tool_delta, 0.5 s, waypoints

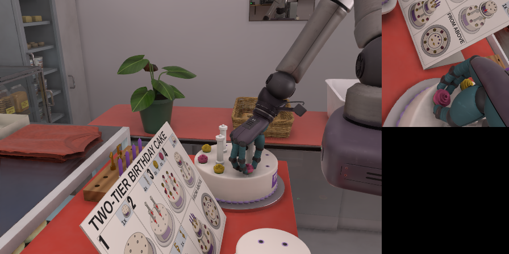R 147 423 827, 0 100 0, -87 0 -50, 23, tips 14 26 124, 23 63 126, 6 65 125, -11 43 55, -22 42 51. Base. Camera 539, -1 35 94, 100 2 0

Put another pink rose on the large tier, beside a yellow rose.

R500500508500500500485t502512497i499492498m501496498r500499500l501500501
